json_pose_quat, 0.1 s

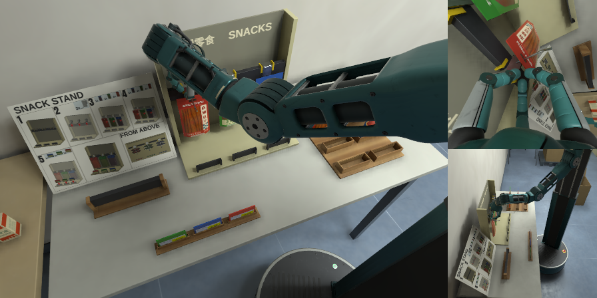R 541 -392 262, 22 -26 -94, 59 81 -9, 11, tips 0 -12 152, 12 7 153, -14 8 153. Base. Camera 329 202 765, 11 -61 -79, -99 -14 -3
{"arm": {"position": [0.541, -0.392, 0.262], "rotation": [0.145, 0.297, 0.939, -0.094], "gripper": 0.011, "thumb": [0.000, -0.012, 0.152], "index": [0.012, 0.007, 0.153], "middle": [-0.014, 0.008, 0.153]}, "base": [0.000, 0.000, 0.000]}

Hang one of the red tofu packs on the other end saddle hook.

{"arm": {"position": [0.496, -0.401, 0.261], "rotation": [0.137, 0.297, 0.941, -0.088], "gripper": 0.010, "thumb": [0.000, -0.013, 0.153], "index": [0.011, 0.007, 0.153], "middle": [-0.012, 0.007, 0.153]}}
